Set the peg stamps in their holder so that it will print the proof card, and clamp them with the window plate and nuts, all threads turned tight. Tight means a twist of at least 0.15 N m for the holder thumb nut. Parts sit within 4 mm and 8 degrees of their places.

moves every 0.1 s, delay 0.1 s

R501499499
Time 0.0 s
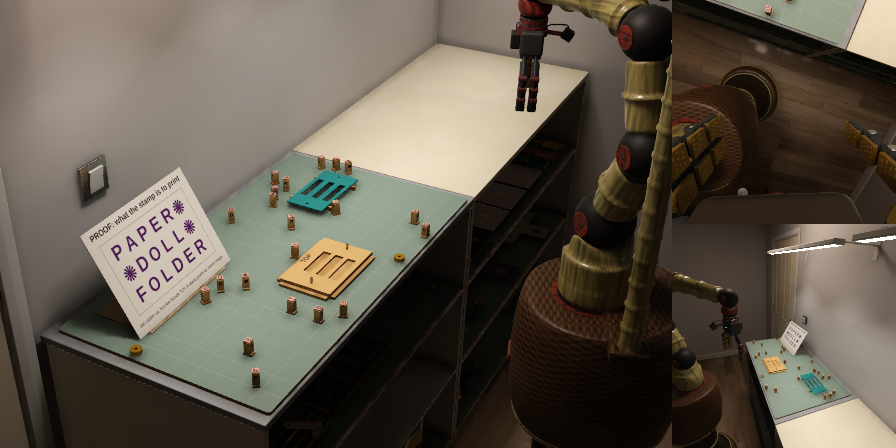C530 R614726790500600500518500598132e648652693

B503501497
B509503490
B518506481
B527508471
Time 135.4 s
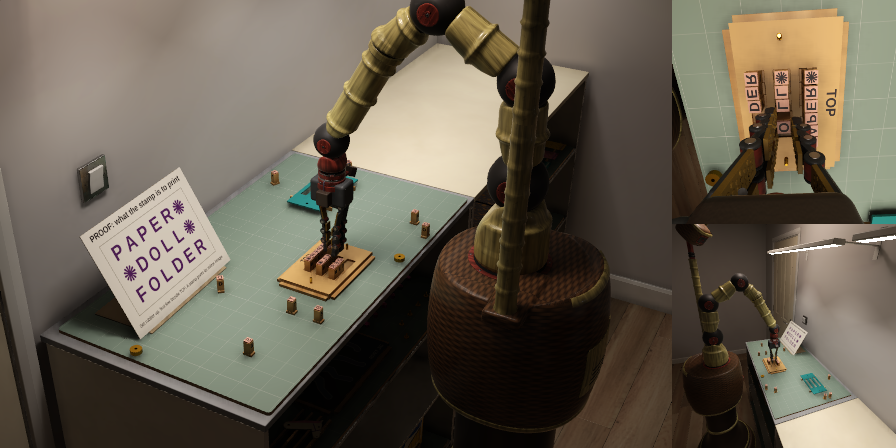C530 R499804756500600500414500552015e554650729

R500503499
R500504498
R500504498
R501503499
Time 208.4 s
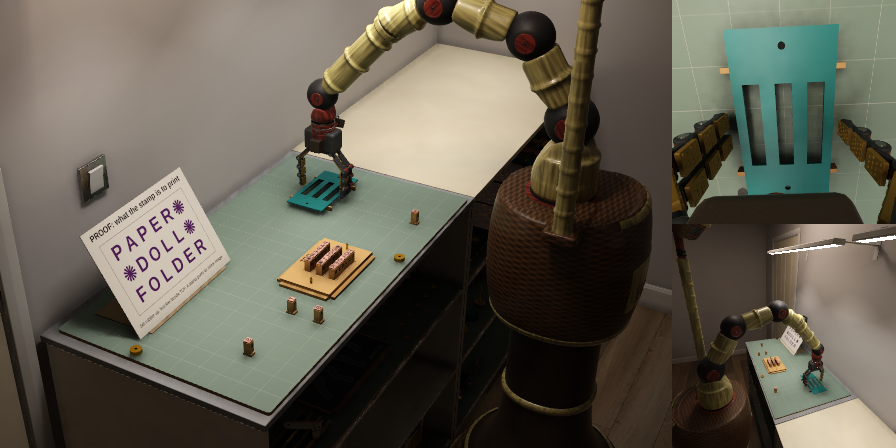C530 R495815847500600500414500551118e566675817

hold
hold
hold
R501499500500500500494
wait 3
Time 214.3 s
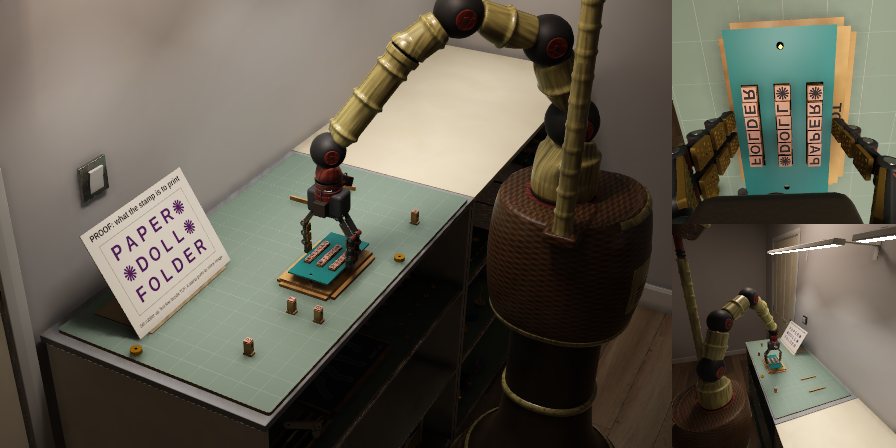C530 R498809752500600500414500551107e570665768

R502502500
R502502501
R501502501
R501502500
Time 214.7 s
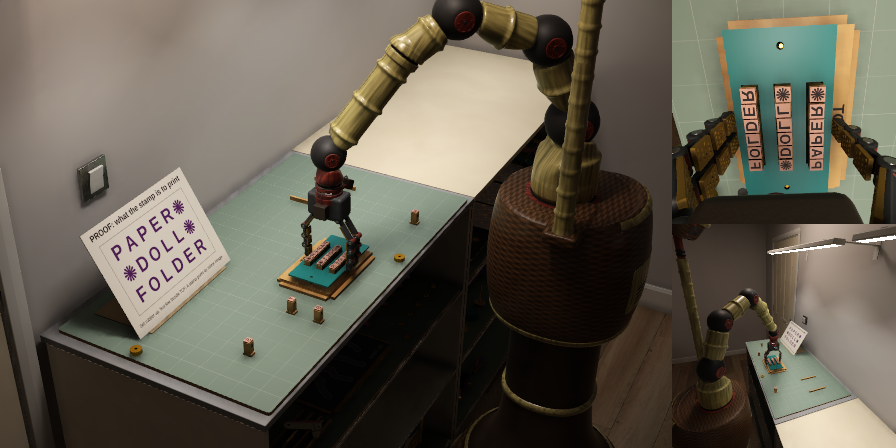C530 R499811752500600500414500551107e570666768

R501502500
hold
hold
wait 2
R502499500
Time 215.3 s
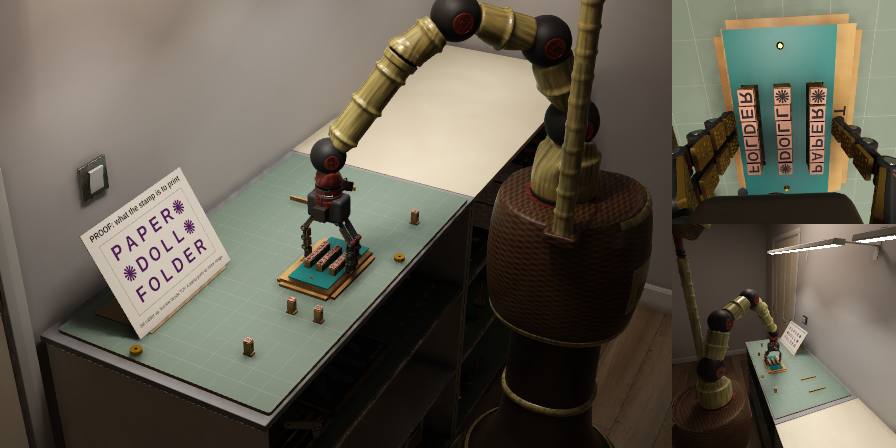C530 R498812752500600500414500551107e569667768

R502500500
R502501501
R501501501
R501501501
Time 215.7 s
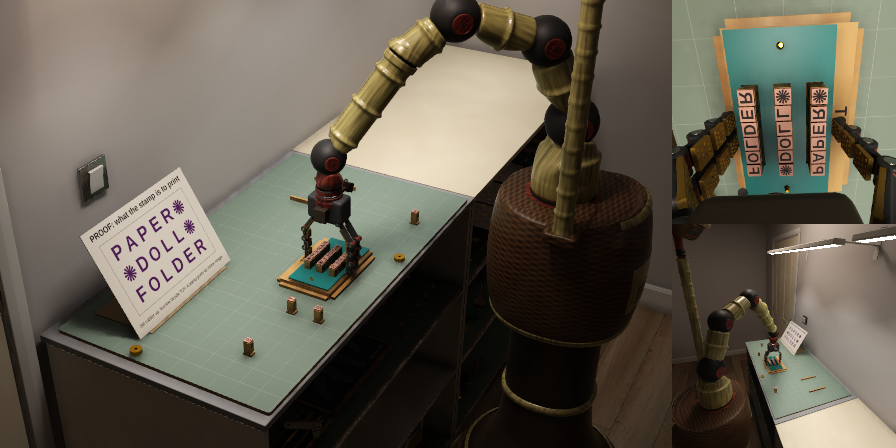C530 R499813752500600500414500551107e569668768

R502501500
hold
hold
hold
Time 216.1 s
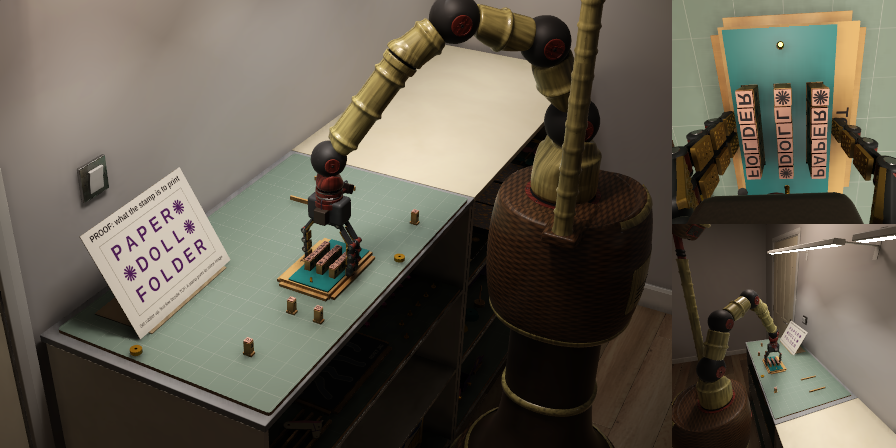C530 R499814752500600500414500551107e568668768

R501498501500500500510
R501498501500500500506
hold
hold
hold
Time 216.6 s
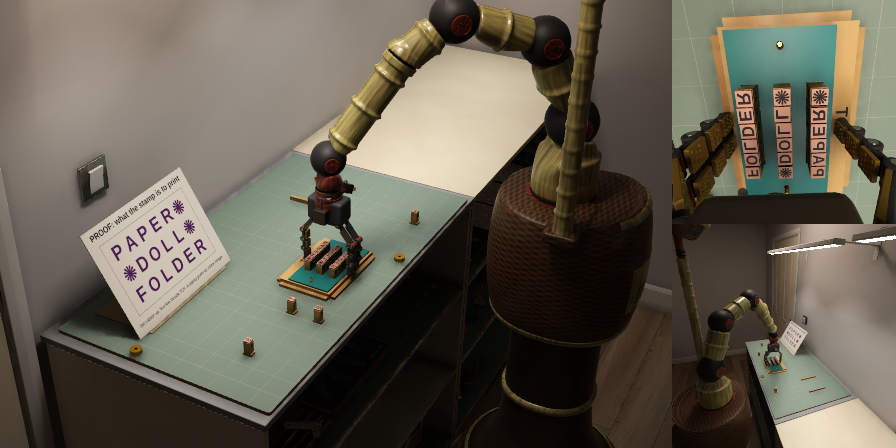C530 R498814752500600500414500551113e568668768

R502494500
R502487500
R501476500
R501470500
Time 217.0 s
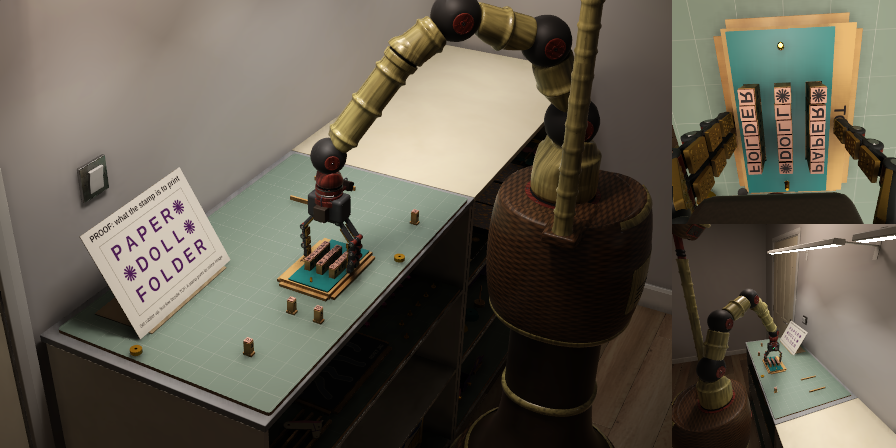C530 R498811752500600500414500551113e569667768

R501473501
R502482501500500500500
R501491501
R501496500
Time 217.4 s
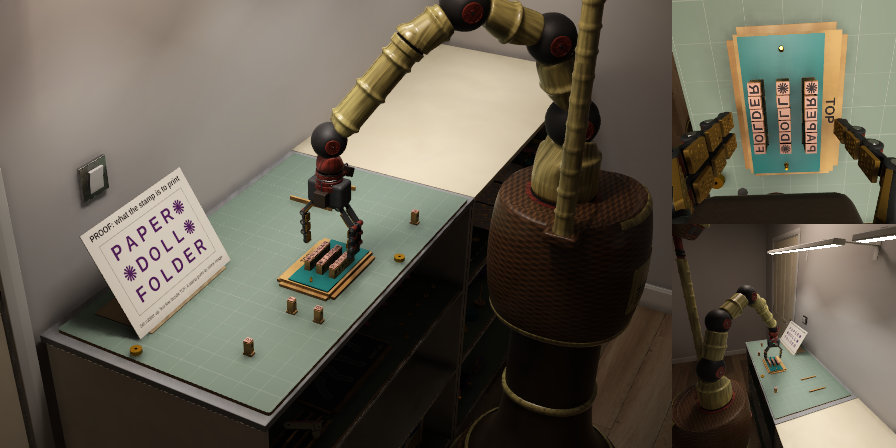C530 R499802752500600500414500551113e573662769

hold
hold
hold
R508496502500496500460
R516494504500490500460
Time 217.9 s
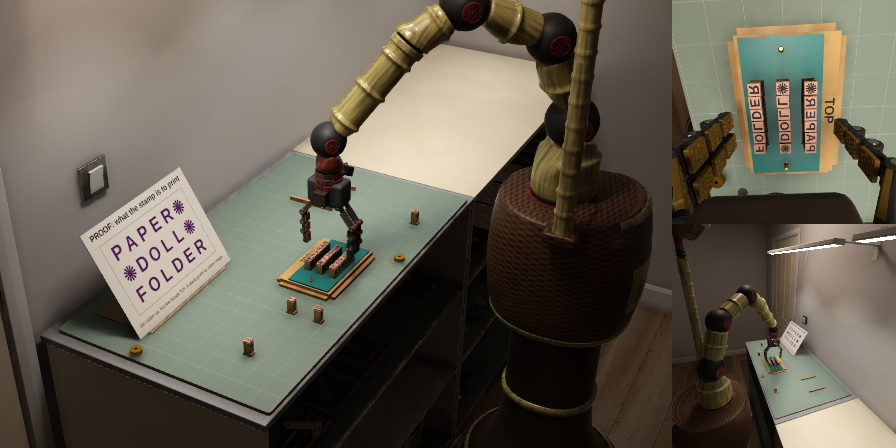C530 R498802752500600500414500551113e574662769

R532494508500478500460
R548496512500467500500
R563497516500458500460
R568497518499454500460
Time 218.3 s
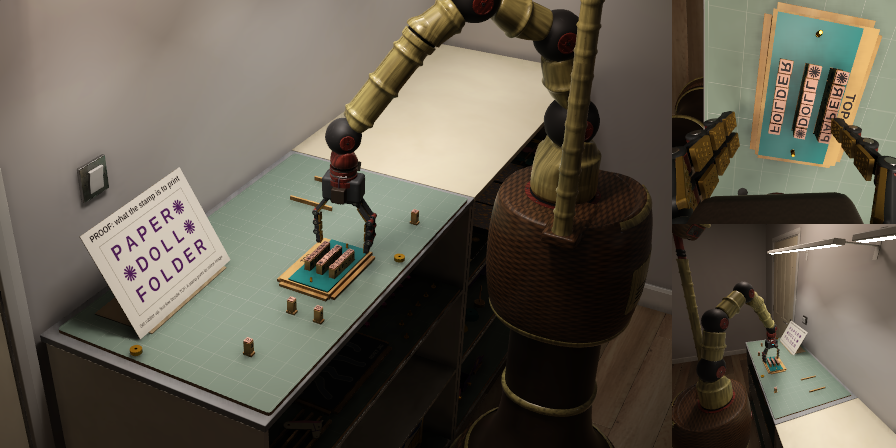C530 R507801754500600500405500532108e581656770

R566498517500456499460
R557499514500461499460
R540501509500472499460
R524502506500483499465
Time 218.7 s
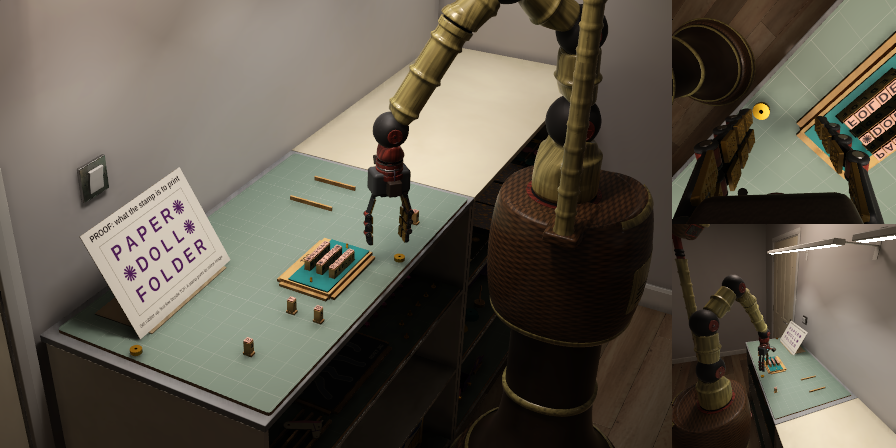C530 R535801762499600500406499465069e597648774

R510501503500492499500
hold
hold
hold
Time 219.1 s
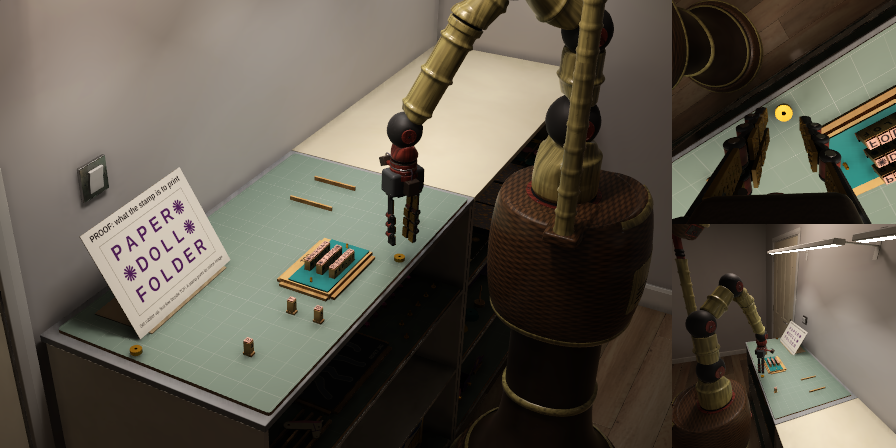C530 R541802763500600499413499450034e600647775

hold
R501501501
R501505502
R501513502
R501519501500501500500
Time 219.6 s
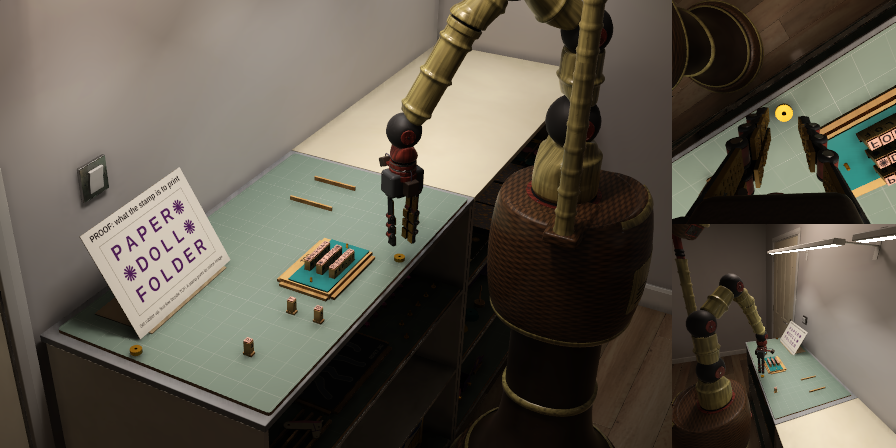C530 R541803763500600499413500450034e599648775

R501522500
R501521500
R502515501
R502509501
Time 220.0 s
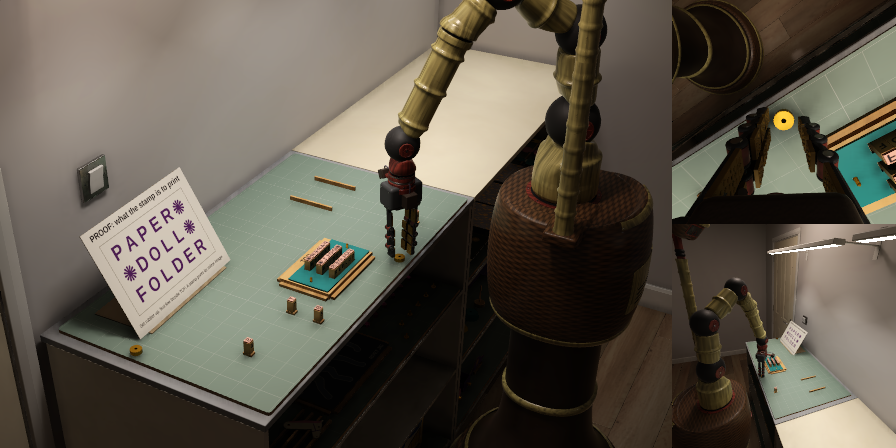C530 R541812763500600500413500451034e592653774

hold
hold
hold
R502499500500500500483
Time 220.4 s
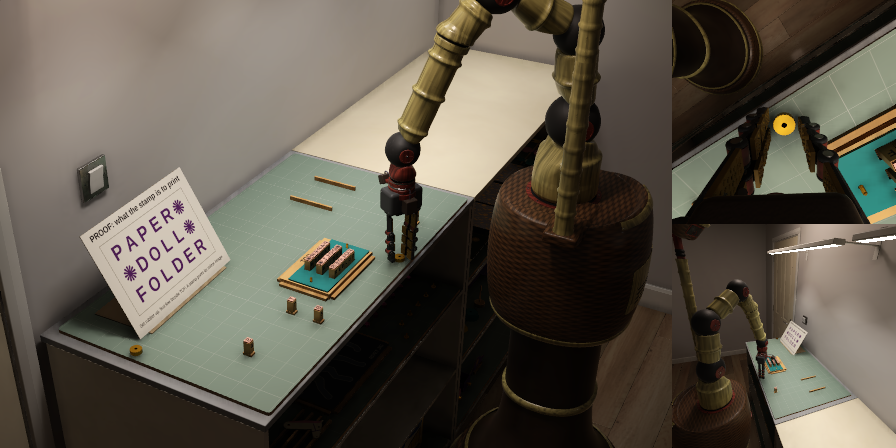C530 R541814763500600500413500451034e591654774

hold
hold
R501498501
hold
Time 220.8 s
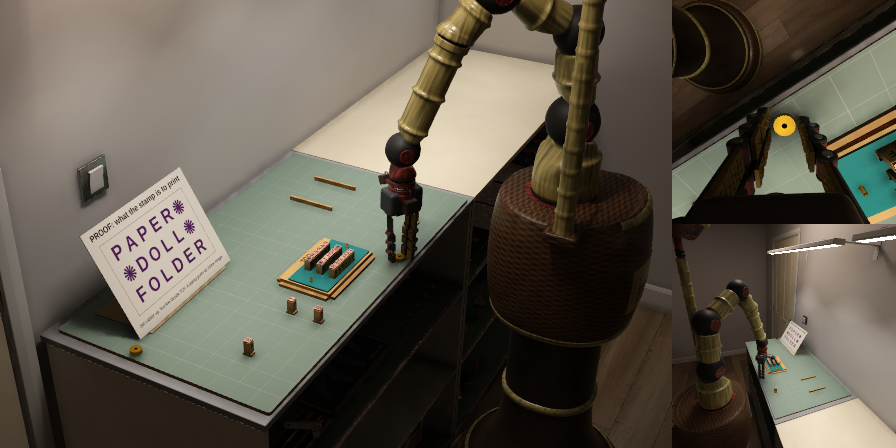C530 R541815763500600500413500451033e590654773

hold
hold
hold
R501495500500500500493
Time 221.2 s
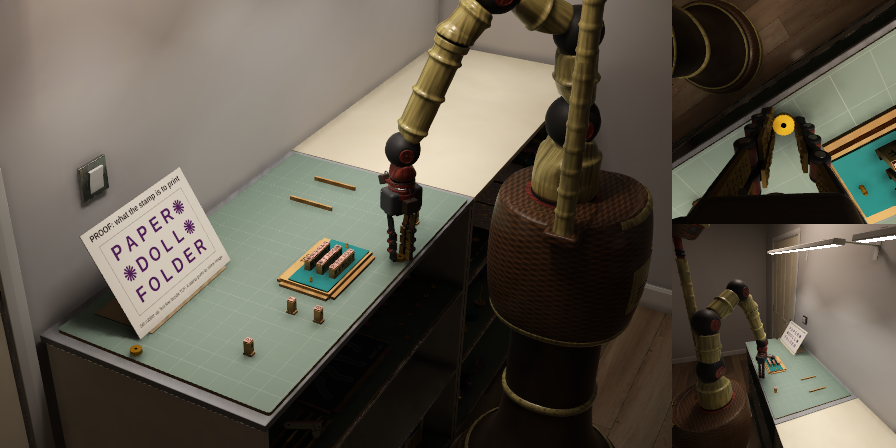C530 R541815764500600500413500451023e591654774

R501488500500500500504
R501477500
R501465500e524484504
R497464501501496500500e521486504
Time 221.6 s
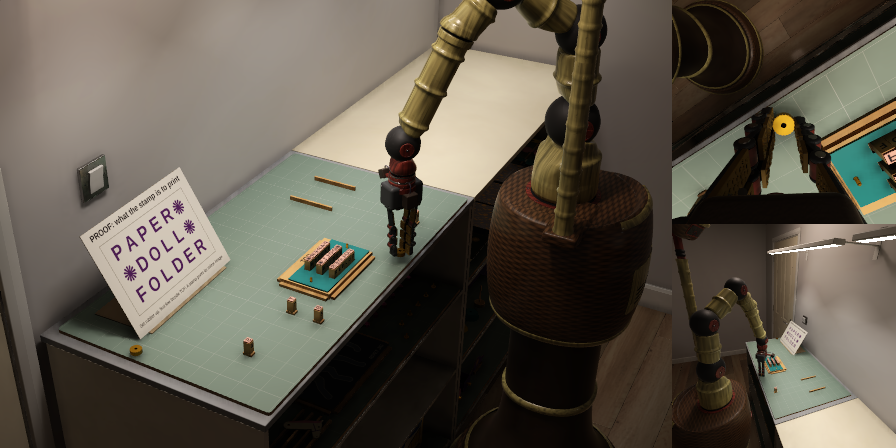C530 R541811763500600500413500451023e594652774

R490474503501490500500e507493503
R474487506500479500500e487502502
R456496510500465499500e471511503
R445499513500456499500e464517503
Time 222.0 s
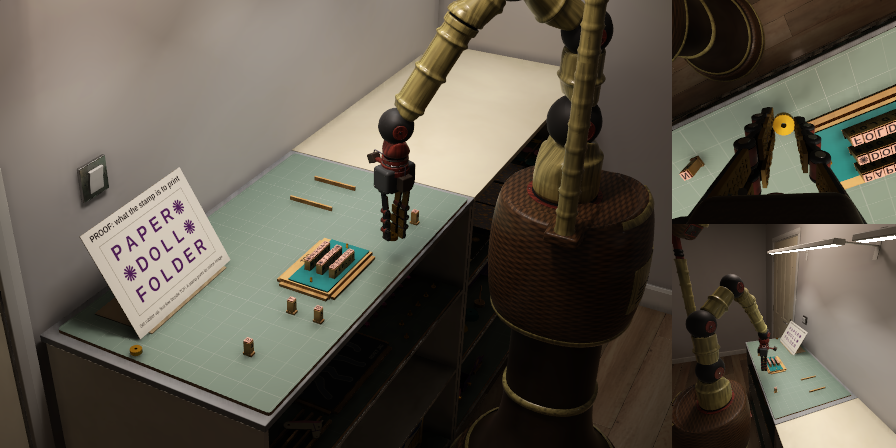C530 R534800765500600500425500434023e598648776

R442499513500453500500
R453500511499459501500
R469503508499471502500
R485507504500484502500
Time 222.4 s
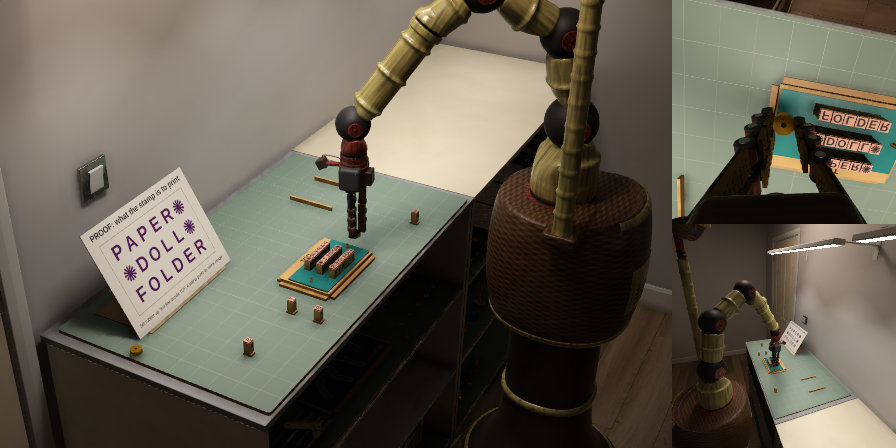C530 R512801770502600500475500403023e584655777

R495509502
R501508500500498501500
R502504500
hold
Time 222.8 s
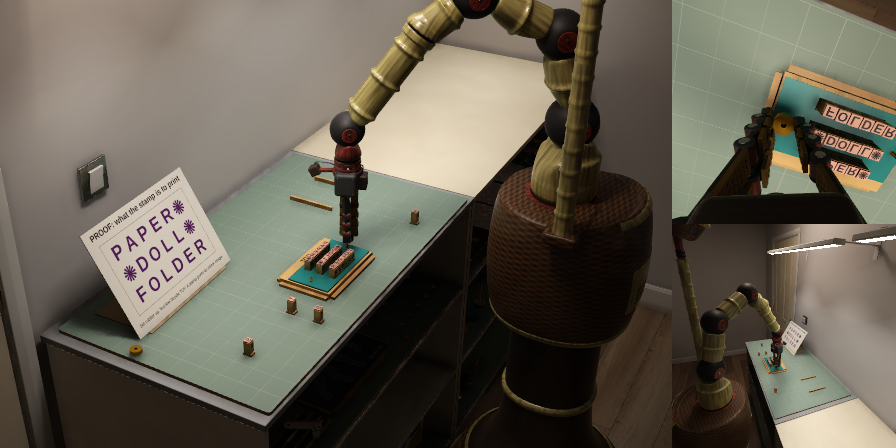C530 R510805770500600500484500401023e580658778

hold
hold
R501499500
R500500500
hold
